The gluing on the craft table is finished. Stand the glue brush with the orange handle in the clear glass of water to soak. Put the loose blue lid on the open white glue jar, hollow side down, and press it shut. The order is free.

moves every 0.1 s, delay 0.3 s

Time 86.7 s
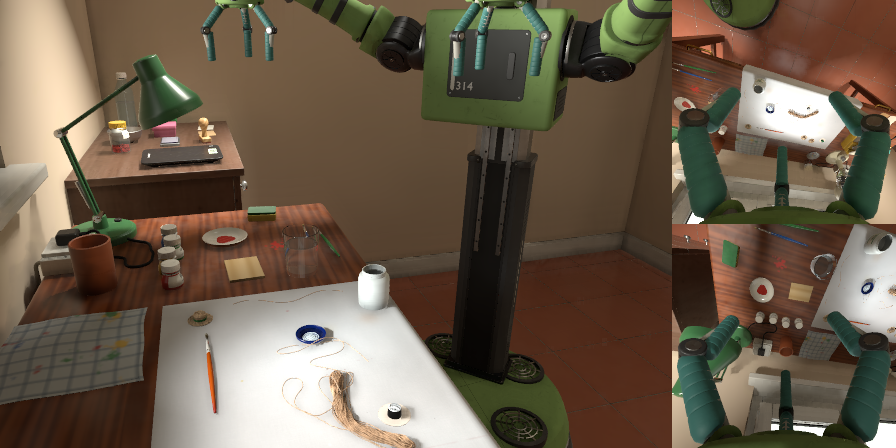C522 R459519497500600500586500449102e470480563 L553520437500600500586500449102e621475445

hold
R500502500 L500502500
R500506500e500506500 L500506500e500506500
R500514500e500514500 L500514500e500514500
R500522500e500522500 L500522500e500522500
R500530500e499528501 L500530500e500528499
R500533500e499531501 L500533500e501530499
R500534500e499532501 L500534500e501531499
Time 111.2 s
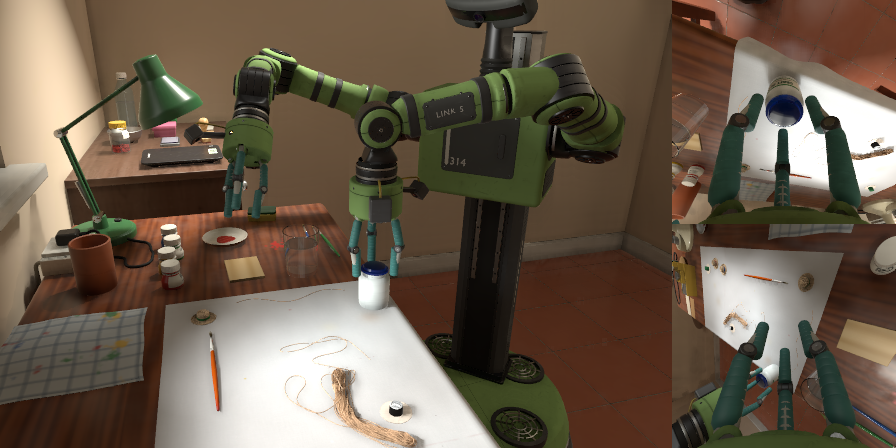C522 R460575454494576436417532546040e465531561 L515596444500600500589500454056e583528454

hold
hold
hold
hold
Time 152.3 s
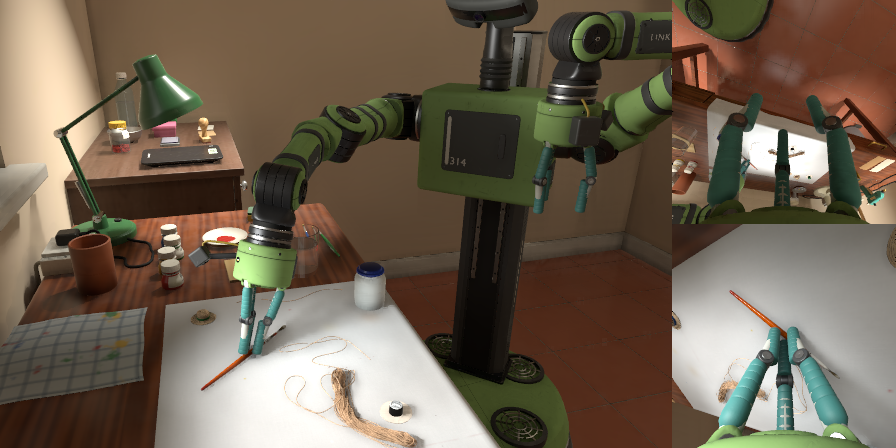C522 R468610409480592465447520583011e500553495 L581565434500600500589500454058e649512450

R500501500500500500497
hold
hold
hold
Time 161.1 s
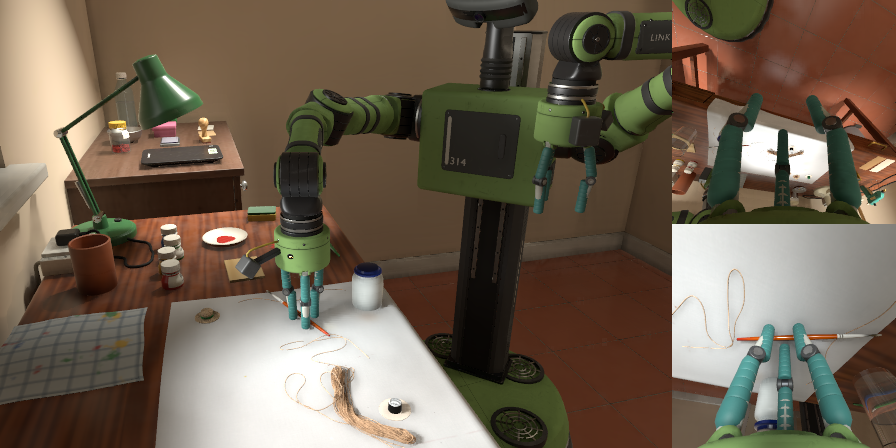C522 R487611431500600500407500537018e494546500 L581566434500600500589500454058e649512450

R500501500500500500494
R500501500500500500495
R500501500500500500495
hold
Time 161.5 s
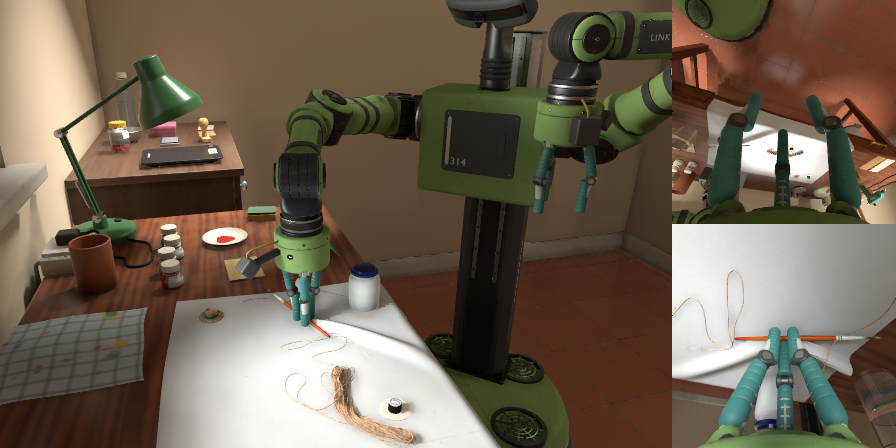C522 R487611431500600500407500537010e494546500 L581566434500600500589500454058e649512450

hold
hold
hold
R500488500
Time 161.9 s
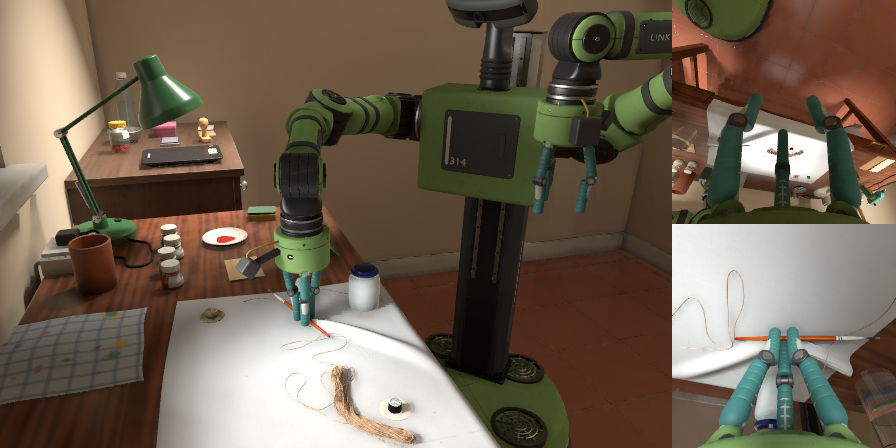C522 R487611431500600500407500537010e494546500 L581566434500600500589500454058e649512450

R500474502
R500454505495501497500e487468517
R501441511490502493500
R501433515485503489500
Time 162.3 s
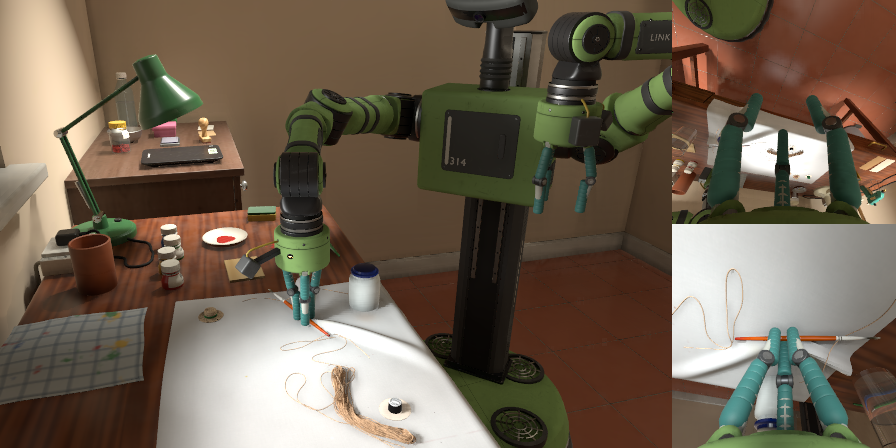C522 R487610431500600500407500537010e494546500 L580566434500600500589500454058e649512450

R502430519482503487500
R502431523481503486500
R503434527480503486500
R503446528480503486500
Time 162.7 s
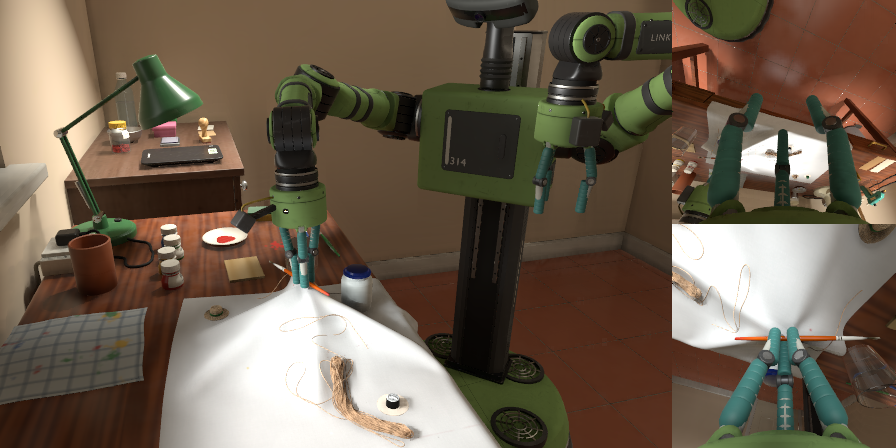C522 R487593433506599489408510538010e488536507 L581566434500600500589500454058e649512450

R503459527479503485500
R503472524479502485500
R502479522479502485500
R502483522479503486500
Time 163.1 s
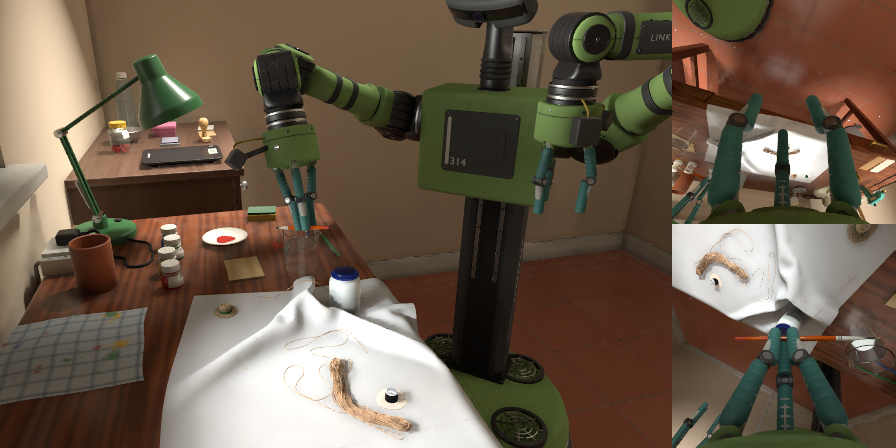C522 R488573442520592466413533537010e474527531 L581566434500600500589500454058e649512450

R502484523479503486500
R502486525479503486500
R502487527480503485500
R502488527480503485500
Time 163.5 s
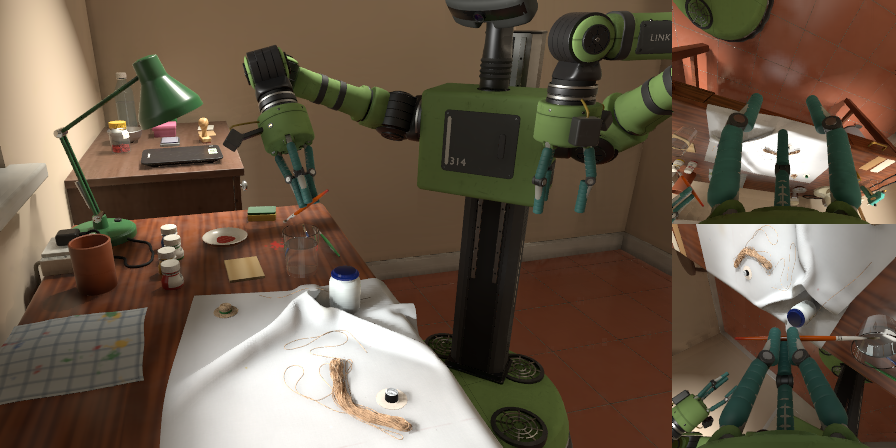C522 R488567449532578446420553529010e466532549 L580566434500600500589500454058e649512450

R502488527480503486500
R501489524482503488500
R501491521484502490500
R500494514489501493500
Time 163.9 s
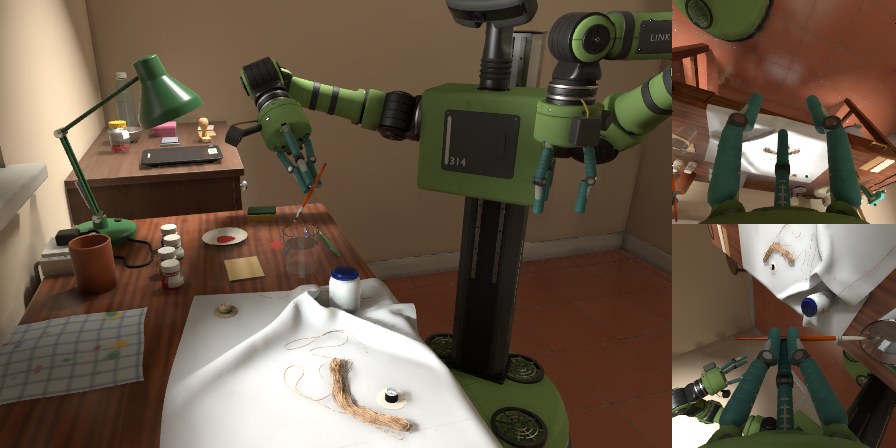C522 R489563457540559430430569518010e462541566 L580566434500600500589500454058e649512450

hold
R500499502498500498500
hold
hold
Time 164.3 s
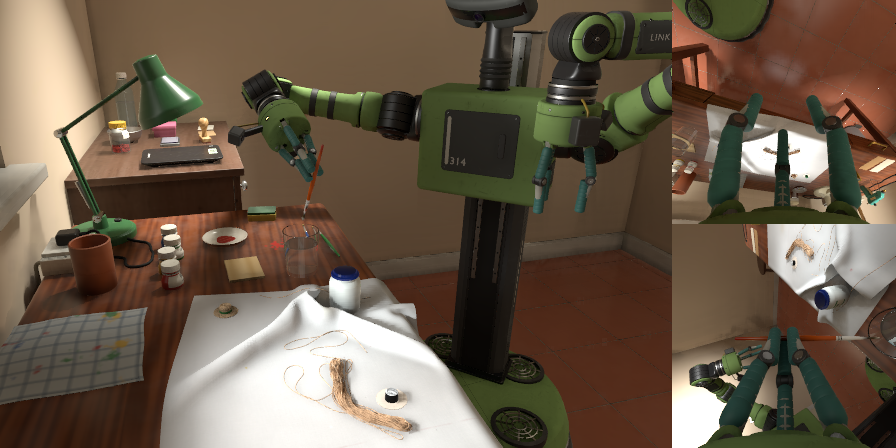C522 R489561462543544422437577509010e463547576 L580566434500600500589500454058e649512450

R500500500
R500502501
R499509502
R497519505
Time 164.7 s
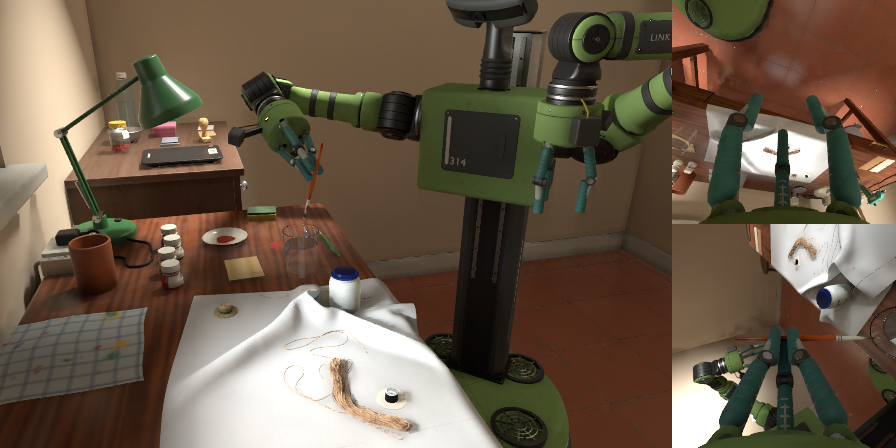C522 R489561462544544421438578509010e463547576 L580566434500600500589500454058e649512450

R495532507
R494542510
R493548511
R493549511
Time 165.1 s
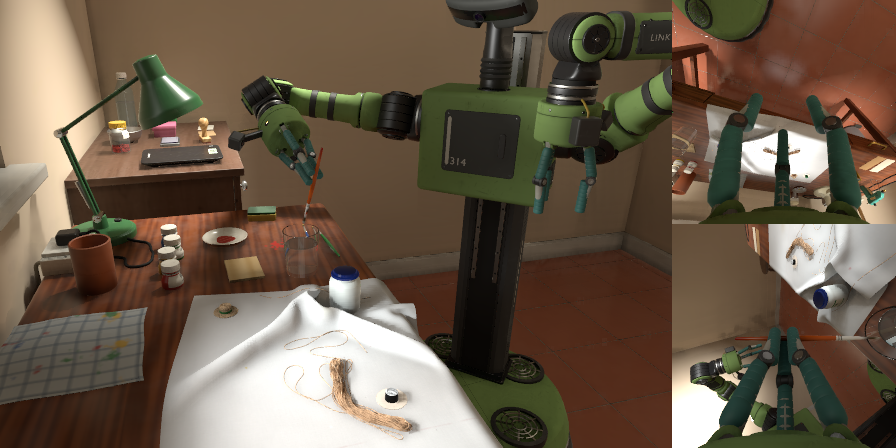C522 R489565463543544421438578509010e463549578 L581566434500600500589500454058e649512450

R494540510
R496530507
R497518505
R499511503500500500514
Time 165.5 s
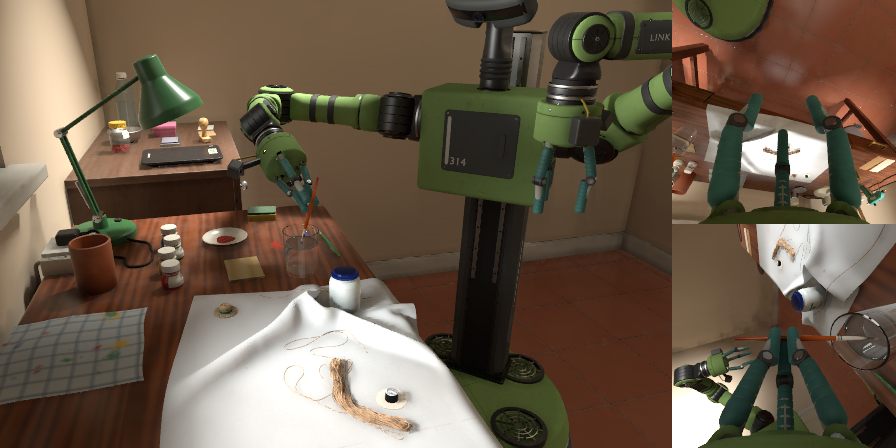C522 R487579466544544421438578509010e463553581 L580566434500600500589500454058e649512450

hold
hold
R500501500
hold
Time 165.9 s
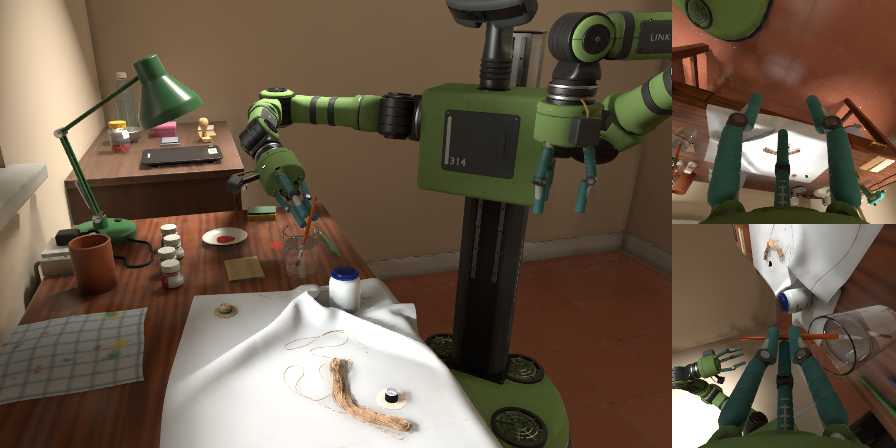C522 R486584468544544421438578509022e464555582 L580566434500600500589500454058e649512450

hold
R495494508
R490486517500500500512
R485473527
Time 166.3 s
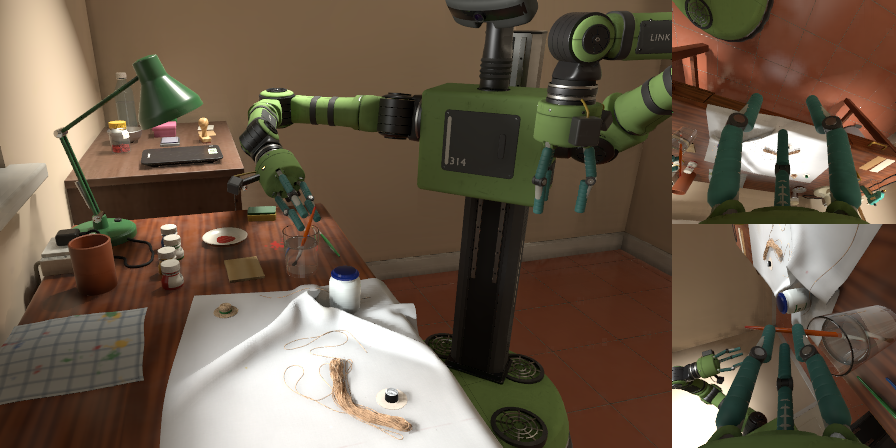C522 R486584468544544421438578509024e464555582 L580566434500600500589500454058e649512450

R482463532500500500533
R482454533
R483450530500500500522
R486453526
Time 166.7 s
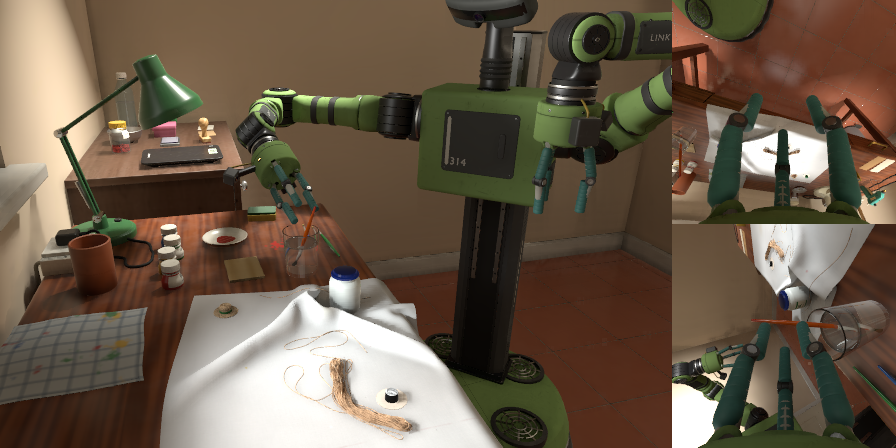C522 R483580473543544421438578509040e465555586 L580566434500600500589500454058e649512450

R489459521
R492472514
hold
hold
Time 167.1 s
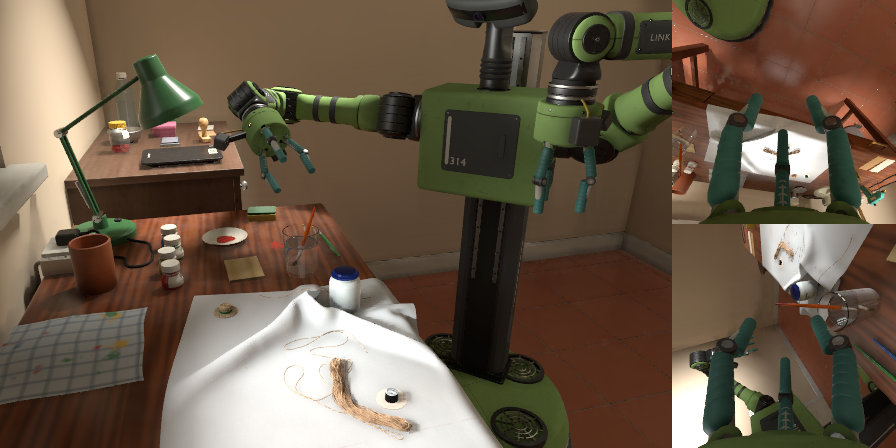C522 R478564483543544421438578509070e468555594 L580566434500600500589500454058e649512450

hold
hold
hold
R496504494504503501495 L488504503499502502495
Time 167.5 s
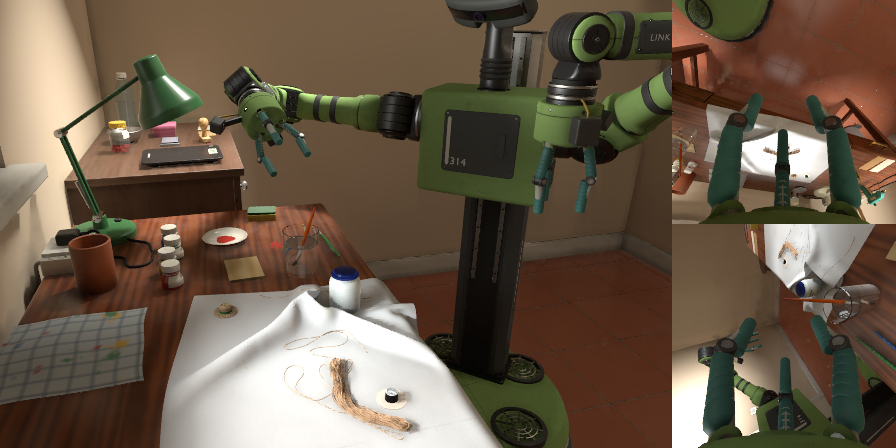C522 R477560484543544421438578509070e468554595 L580566434500600500589500454058e649512450

R491510488508506503486 L475510506498503504487
R484516481513511505500 L458516510497505506500
R479522475516514506492 L445521513496506507492e465497494
R476524472518517507500 L437524515495506509500e459497494
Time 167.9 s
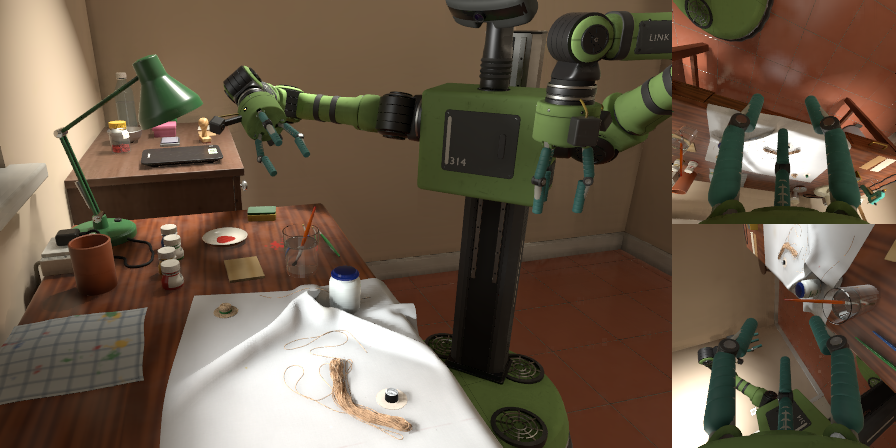C522 R476561483541546422437577513056e468554593 L578566435498600499588501453045e647512450

R475525471519518507492 L434525516495507510491e455498495
R475525471519518508500 L433525516495507511500e454501495
R475525471520518508491 L433525516495507511491e452503496
R474526471520518508500 L432525517495507511500e451505498
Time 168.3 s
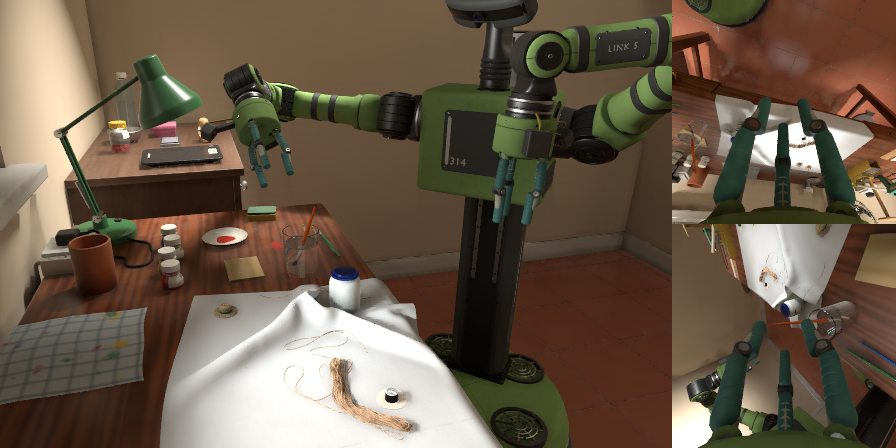C522 R469568476526562426437569535040e464551584 L561573439491599495585505448028e636511448

R474525471520518508491 L432526517495507511492e449507500
R474525472520518508500 L433528517496507510500e449510501
R475525472520518508492 L435531516496507510500e448513502
R476527473520518509500 L438536515497506508500e447518503
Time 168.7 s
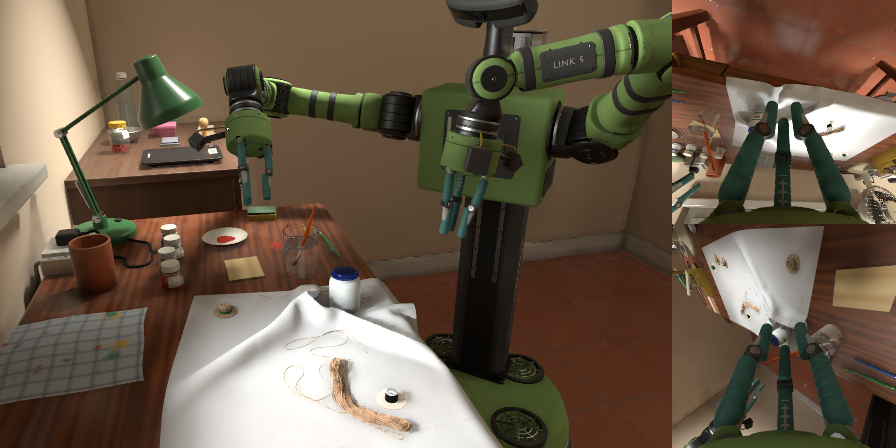C522 R462576467508578438441554560022e462546570 L540581444480598491580511441011e621512447

R477529473520517508495 L442540514497504507497e448521505
R475536471518516508500 L450540512498503505500e453522506
R473542468516514507500 L459535510498502504500
R475544470512511505500 L473524506
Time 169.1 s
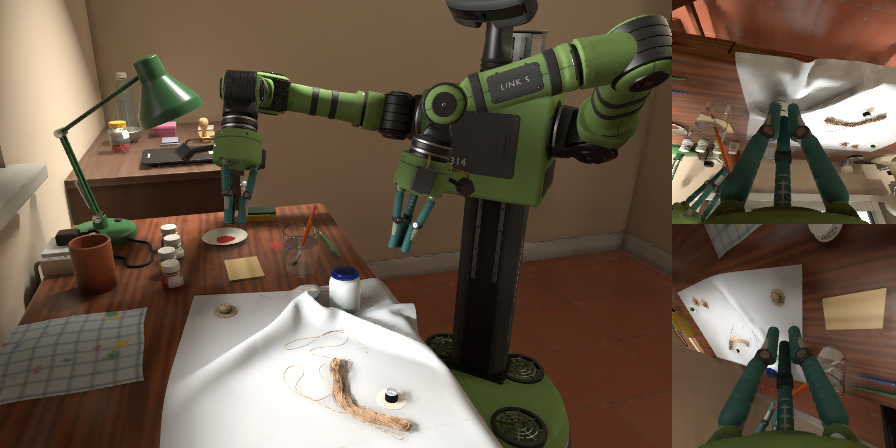C522 R454583458492589456450534579008e463542553 L521591449471595489575515436006e604516448

R479541474509508504500
R486530483505505503500
R493517490503503502503
R497507496501501501503
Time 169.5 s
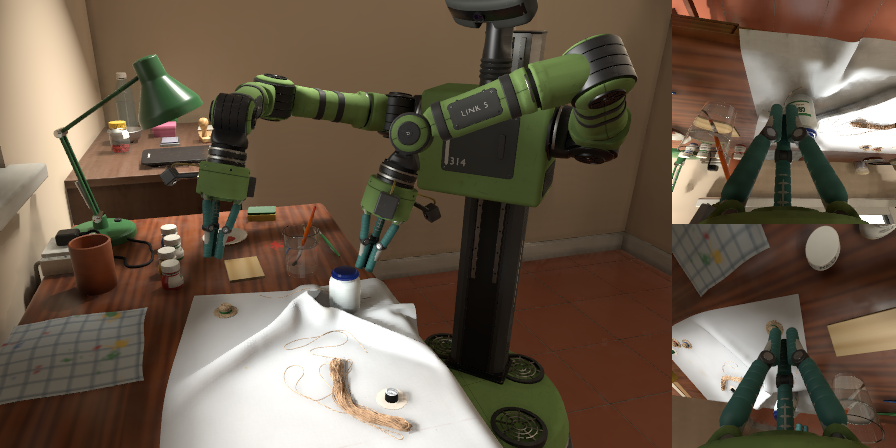C522 R446596449482594472460519590008e467543535 L511600452468594489573517434006e594522450

R499503499500500500497 L500500501
hold
hold
L500500500
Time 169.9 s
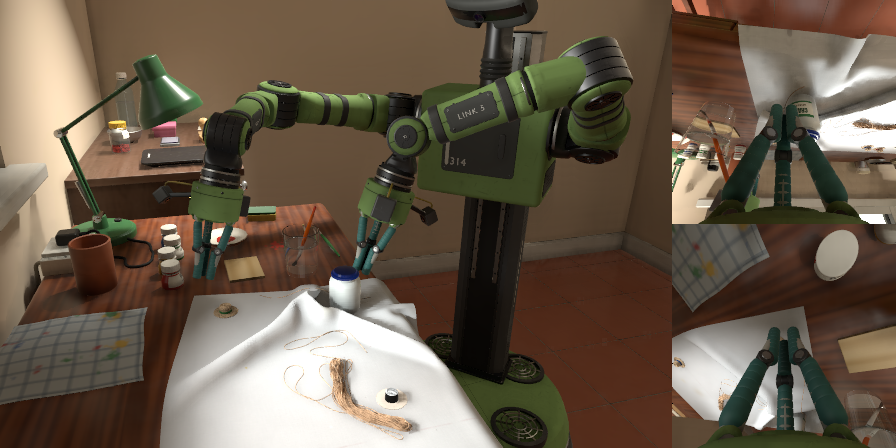C522 R444600447480595475462516591010e469545530 L511600452468594488573517434006e594522450

hold
hold
R500507500 L500507501
R500515500 L499515503
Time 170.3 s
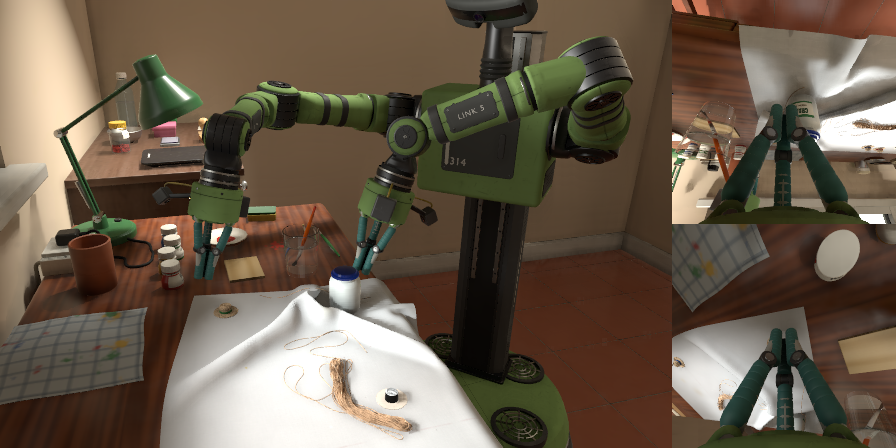C522 R444600447480595475461516591006e469545530 L511600452468594488573517434006e594522450

R499522499 L498523503
R498525498 L497525501
R498523497 L497523500
R499519498 L497518499
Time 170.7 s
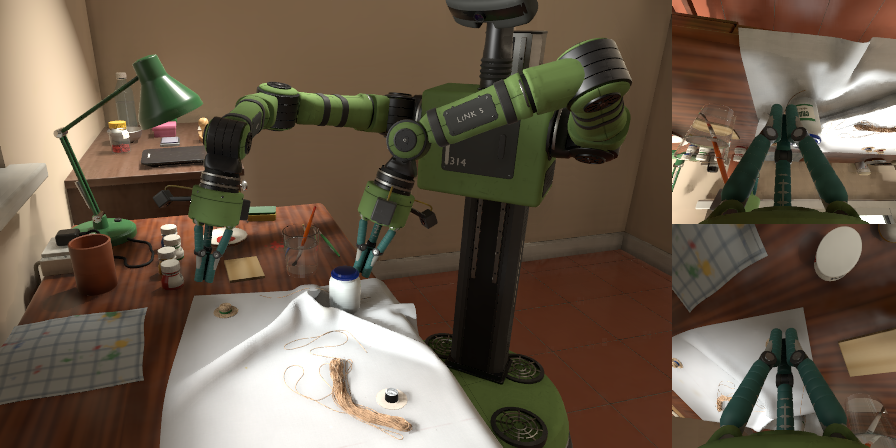C522 R444603447480595475461516591006e468546530 L511603452468594488573517434006e594522450

R499513498 L498514500
R499509499 L499509500
R497505498 L501505500
R495503497 L504503501
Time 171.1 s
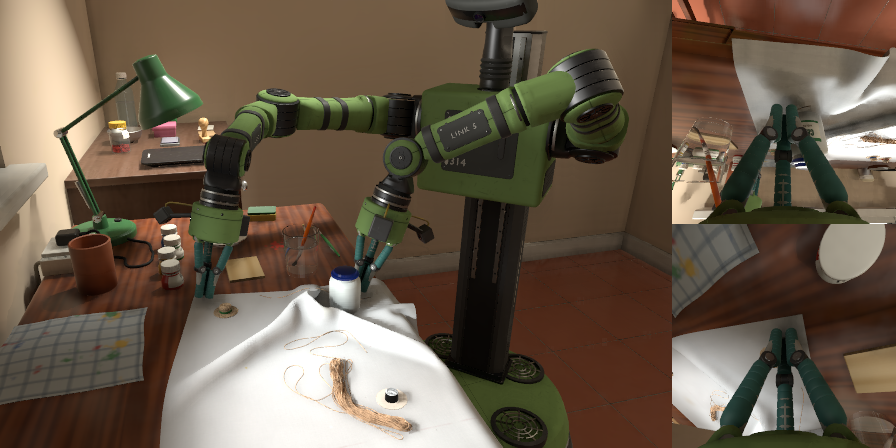C522 R444609446480595475461516591006e468549529 L510609452468594489573517434006e591526449

R491503494 L507503503
R487503491 L510502504
R484503488 L512502505e506492500
R483503487 L513502505e507491500
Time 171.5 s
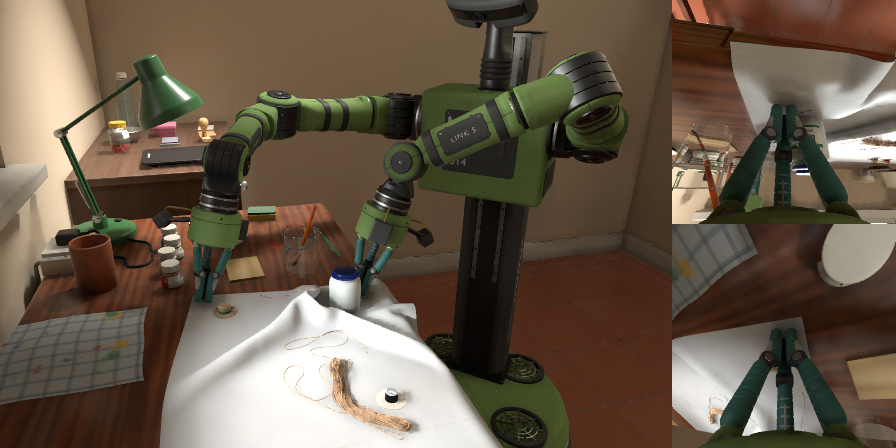C522 R443611445480595474461516591006e469550528 L510611453467594488573517434006e591527449

R482503487 L513502505e507491501
R482503488 L513502505
R485503490 L512502504
R488503492 L509502503
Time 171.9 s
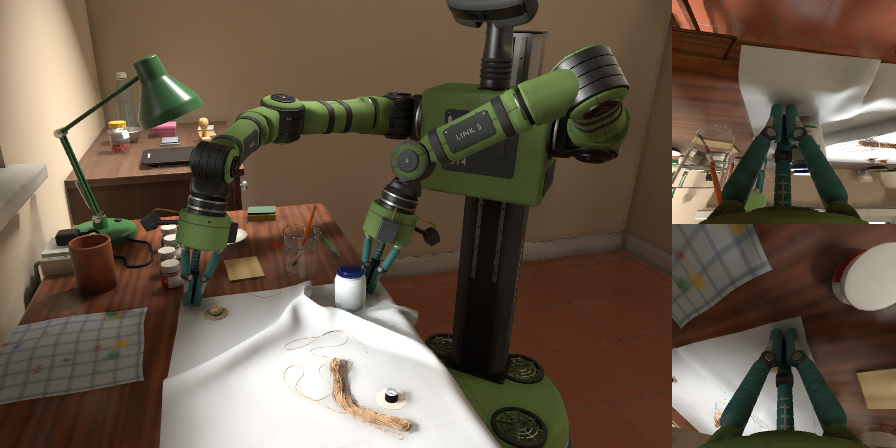C522 R438611442480595475461516591006e471551524 L513611454467594488573517434006e592525449

R492503494 L506503502
hold
hold
hold
